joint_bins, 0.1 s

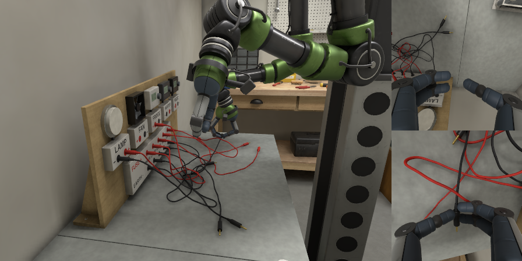R joints -15 -15 97 5 -111 12, 315 -156 862, 19 0 -98, 98 7 19, 4, tips 0 -11 127, 12 10 130, -12 10 131. L joints 28 -24 137 -30 -83 -117, 315 389 1075, 22 0 -97, 0 100 0, 20, tips 0 19 129, 12 -18 130, -12 -18 130. Torso joints 809. Base. Camera 225 874 1252, 18 -93 -33, -98 -18 -2

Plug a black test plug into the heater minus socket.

125 128 133 115 127 107 0 128 128 128 128 128 128 128 128 128 128 128 128 128 128 128 41 128 128 128 128 128 128 128 128 128 128 128 128 128
